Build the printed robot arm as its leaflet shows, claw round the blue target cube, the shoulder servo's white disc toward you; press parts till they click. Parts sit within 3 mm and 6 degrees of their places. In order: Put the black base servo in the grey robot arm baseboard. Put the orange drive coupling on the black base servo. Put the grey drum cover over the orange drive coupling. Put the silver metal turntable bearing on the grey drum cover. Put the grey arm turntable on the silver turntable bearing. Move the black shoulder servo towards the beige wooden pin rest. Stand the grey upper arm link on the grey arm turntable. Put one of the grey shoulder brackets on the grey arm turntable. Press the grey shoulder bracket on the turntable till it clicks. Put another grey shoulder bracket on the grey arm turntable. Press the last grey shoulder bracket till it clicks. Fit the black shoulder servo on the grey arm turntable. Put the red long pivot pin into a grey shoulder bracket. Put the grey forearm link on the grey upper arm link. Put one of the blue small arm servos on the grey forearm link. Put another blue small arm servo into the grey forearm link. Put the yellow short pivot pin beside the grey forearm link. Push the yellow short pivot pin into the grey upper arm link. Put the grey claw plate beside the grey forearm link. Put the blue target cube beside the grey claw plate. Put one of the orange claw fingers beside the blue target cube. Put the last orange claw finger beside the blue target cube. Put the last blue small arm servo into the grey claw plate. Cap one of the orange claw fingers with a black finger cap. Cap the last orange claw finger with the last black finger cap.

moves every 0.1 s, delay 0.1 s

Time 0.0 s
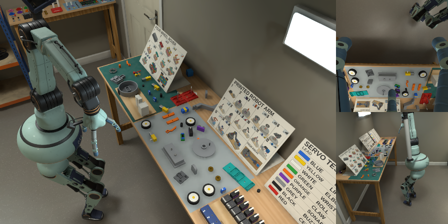C544 R431709433501600499501501600142t500418647i571541647m429541647e373628496

hold
B502499504
B508497515
B516495530
B524492544
B531490556
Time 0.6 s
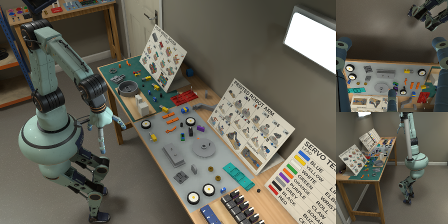C544 R440708437501600499495501600142t500418647i571541647m429541647e377628496

B536489565
B539489570
B540489573
B539489572
B537489567
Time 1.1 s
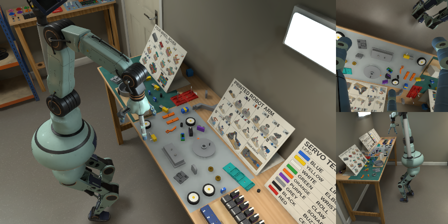C544 R475709455501600500470501595142t500418647i571541647m429541647e398628496

B533490560
B526492549
B519494537
B511496522
hold
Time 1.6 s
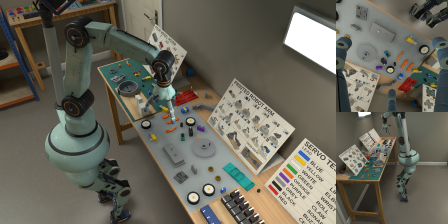C544 R498709474501600500453501588142t500418647i571541647m429541647e416628500

hold
hold
hold
hold
hold
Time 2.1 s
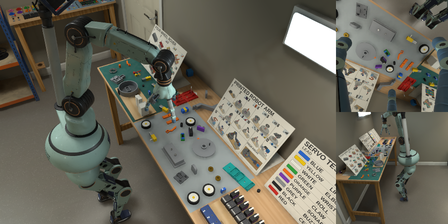C544 R498709474501600500453501588142t500418647i571541647m429541647e417628501

hold
R500498500t500502500i498499500m502499500
R501497501t500512500i490494500m510494500
R503497502i490494500m510494500
R504499504t500510499i491495499m509495499
R506504506500499500500t500507499i491495499m509495499
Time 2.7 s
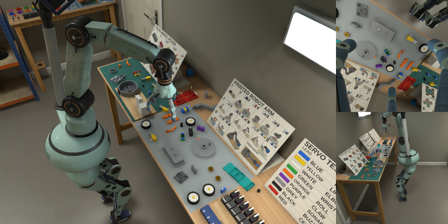C544 R499708474501600500453501588128t500428647i562536647m438536647e417628501

R508508508500498500500t500506500i490495500m510495500
R510512509500497500500t500506500i489494500m511494500
R510516510500496500500t500506500i489494500m511494500
R512520511500495500500t500507500i490494500m510494500
R513522512500493500500t500508500i490494500m510494500
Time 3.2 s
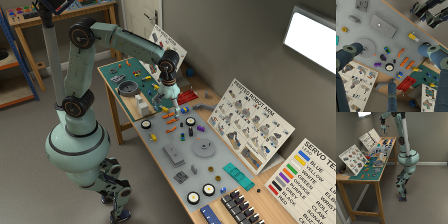C544 R503713479500600500449501586099t500438646i548528647m452528647e421630500

R514524513500492500500t500508500i490494500m510494500
R515526514500491499500t500509500i490494500m510494500
R515528515501491499500t500509500i490494500m510494500
R515528515501491500500t500511500i496497500m504497500
R515527514500491500500t500512500i496497500m504497500
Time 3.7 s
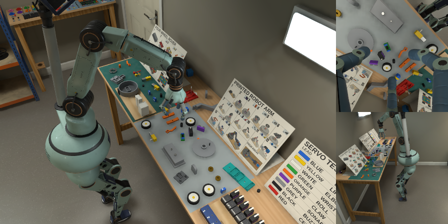C544 R511726486500600500436500577069t500451646i534520647m466520647e431633500

R515527515500491499500t500512500i497498500m503498500
R515527515500491499500t500503500i493497499m507497499
R516527515500490499500t500515496i478487492m522488492
R516528514500490500500t500505499i494497498m506497498
R515528514500491500500t500517495i485491493m515491493
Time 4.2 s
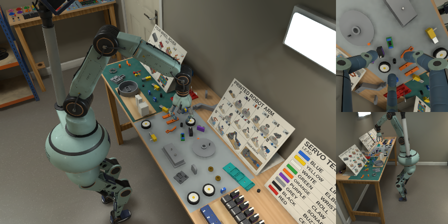C544 R520741494501600500424501565044t500465646i524514645m476514645e442639502

R515527514500491499500t500496502i512507504m488507504
R514526514501491499500m489506504
R513525513501492500500
R512523511500493500500
R510521509500494499500
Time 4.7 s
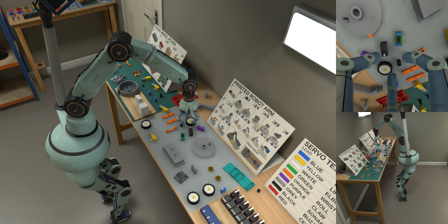C544 R528756501500600500414500551046t500468646i527515646m474515646e454648504

R508519508500495499500
R507518507500497499500
R506516505500498500500
R504512503
R502510502
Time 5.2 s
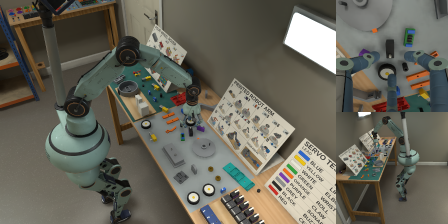C544 R532766505500600500410500544049t500467646i529516647m472516647e460654505

R501507501
R500504500
R500502500
hold
hold
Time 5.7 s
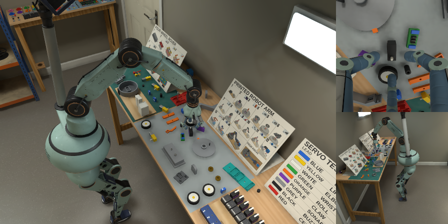C544 R533769506500600500410500544049t500467646i529516647m472516647e462656506

hold
R499502501500499500500t500505500i496498500m504498500
R500505501
R500509501t500505500i496498500m504498500
R500511500500499499500t500504500i496498500m504498500
R500512500t500504499i495497498m505497498
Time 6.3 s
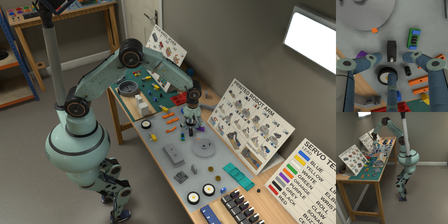C544 R533771506500600500410500543041t500472646i525515647m475514647e463657506

R500513500t500514495i483490492m517490492
R500512500t500504499i495497498m505497498
R500511500t500510497i488493495m512493495
R500508500t500493503i508505505m491505505
R500505500t500492503m490505505
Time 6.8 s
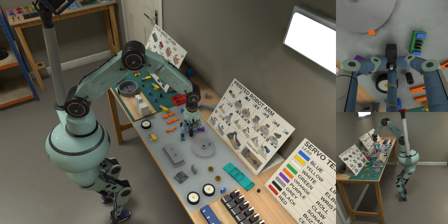C544 R533777506501600500409501542018t500482644i514508642m486508642e465660506

R500506500t500491503i510505504m488506505
Rt500496501i505502502m495503502
Rt500499500i501500500m500501500
Rt500501500m502499500
Rt500507500i494497500m506496500
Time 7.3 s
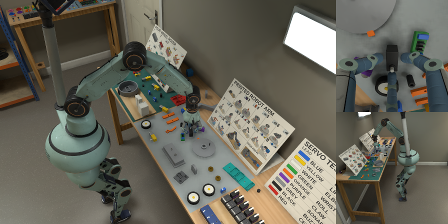C544 R533779506501600500409501542037t500474647i523513647m477514647e466661506

Rt500513500i489494500m511493500
Rt500513500i489494500m511494500
Rt500504499i495497498m506497498
Rt500506496i491494494m509495494
Rt500511493i485490490m515491490
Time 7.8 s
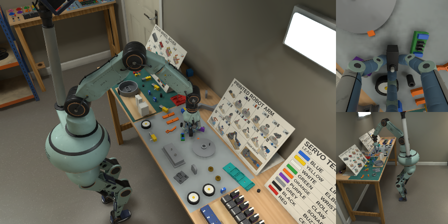C544 R533779506501600500409501542020t500483648i516510648m485509648e466661506

Rt500513493i484490490m515491490
Rm514492492
Rt500512494i485490491
Rm513493493
hold
R500499500
R500494500
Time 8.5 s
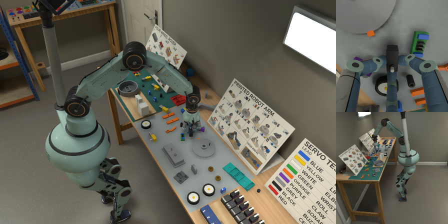C544 R533779506501600500409501542018t500483646i515510646m486508646e466661506

R500488500i486489491
R500479500
R499473501
R496475503500501500500
R492481507500503500500
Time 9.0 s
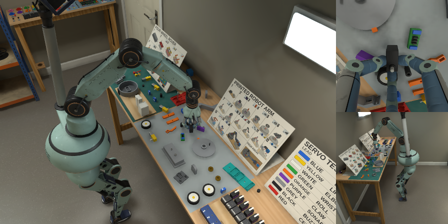C544 R533770506502600500410501543018t500483646i515509646m486508646e462657506

R483486516500506501500
R474489524500511501500
R467489531501520500500
R462490535501528500500i486488491
R458491538501534501500
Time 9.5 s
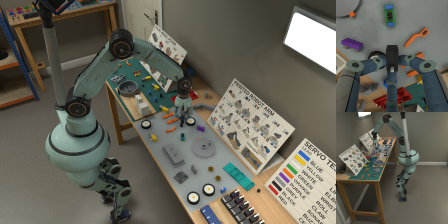C544 R520763518502600500422501563018t500483646i515509646m486508646e453648510

R455491540501537502500
R454490541501539502500m512494494
R454490542501540502500
R454490542501540502500
R454490543501540502500
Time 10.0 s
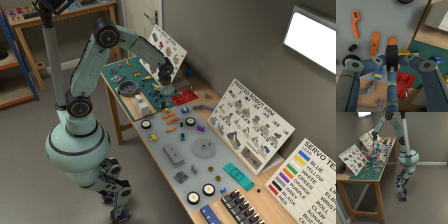C544 R499758538501600501474499597018t500483646i516509646m487508646e437638517

R454491542501539502500
R454491541501539502500
R455491541500539502500
R455491543500540502500
R454493542501539502500
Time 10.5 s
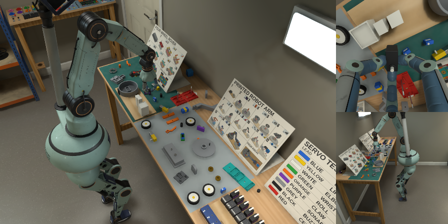C544 R472753564500600502553498585018t500483646i516509646m487508646e423633520

R454495542501539502500
R454498542501539503500t501513493i486487490m511493494
R455503543501539503500
R459509539501534502500
R463516534501530502500
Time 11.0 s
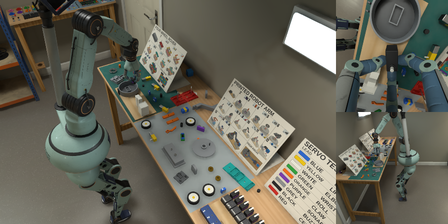C544 R450751584499600503594500535018t500483646i516508646m487507646e417632526

R472525526501522502500
R481533518501515502500i486488491m510494495
R491535510501508501500
R497533504
R500524501
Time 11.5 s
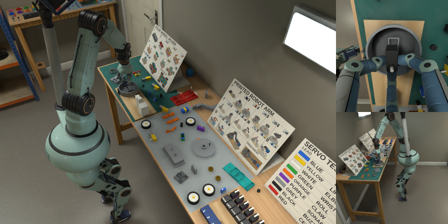C544 R437767597498600504600502498018t500482646i516508646m487507646e418638539

R500514500
R500506499500500500500
hold
R500500500
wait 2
R501500501500502501500t501513493m509494495
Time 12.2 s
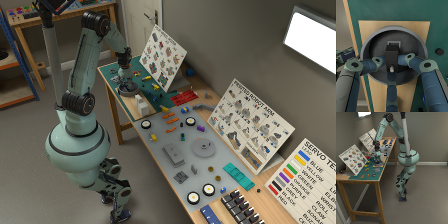C544 R437773597498600504600502498018t500482646i516508646m487507646e420642544

R502501502500503501500
R502503502
R501503501
R500503500
R500502500
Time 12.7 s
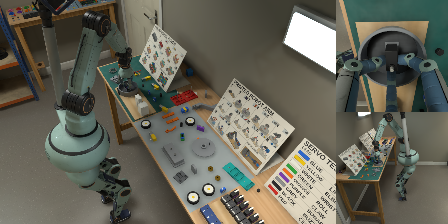C544 R437774598497600504600503496018t500482646i516508646m487507646e421642545

R500503500
Rt501514494m508494496
R500502500t501514493i485487490
R500502500
R500502500
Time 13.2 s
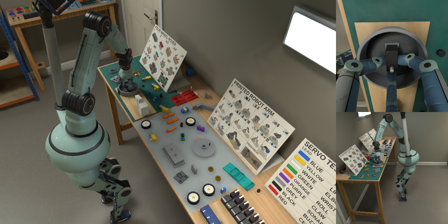C544 R437775598497600504600503496018t500482646i516508646m486507646e422643546

Rt501513494i486487491
hold
hold
R500497500
R500494500
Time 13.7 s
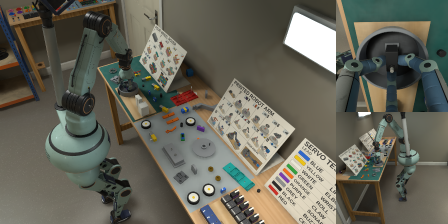C544 R437775598497600505600503496018t500482646i516508646m486507646e422643546

R499495500
Rt501514493i486487490m508495496
hold
hold
R501500501497500500500
R501500501494499500500
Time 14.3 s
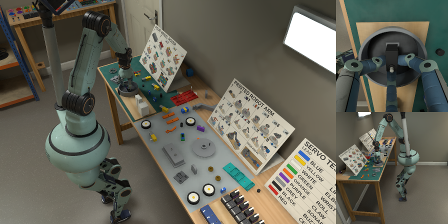C544 R437774598497600504600503496018t500482646i515508646m486507646e421642545

R501501501495499500500
R501502500
R500503499
R500503499
R500503500
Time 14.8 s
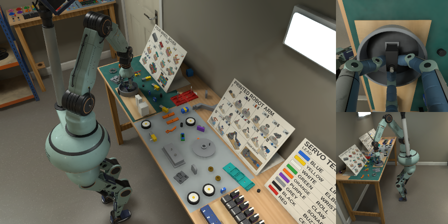C544 R438774598497600498600503497018t500482646i515508646m486507646e422644548

R500502500
R500502500t501514493i487487491m507496496
hold
hold
R500497500
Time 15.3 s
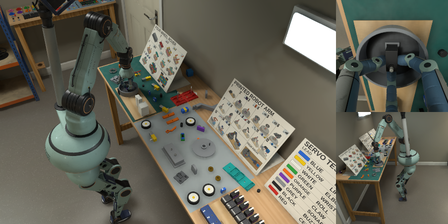C544 R437775598497600498600503497018t500482646i516508646m486507645e422644548

R500493500
hold
R499498500
hold
hold
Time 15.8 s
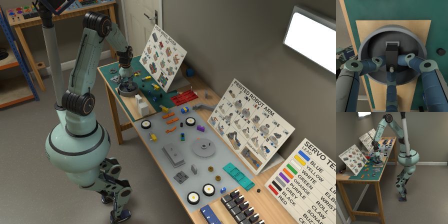C544 R437773598497600498600503497018t500482646i516508646m486507645e421644547

R500501500503500501500
R500501499506501502500t501514493i487486491m506496498
R501502499
R501503500
R501503501
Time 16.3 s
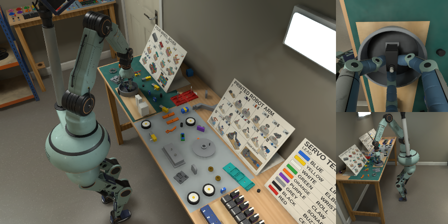C544 R437774598496600504600504496018t500482646i516508646m486507646e422643546

R500502500
R500502499
R500503500
hold
hold
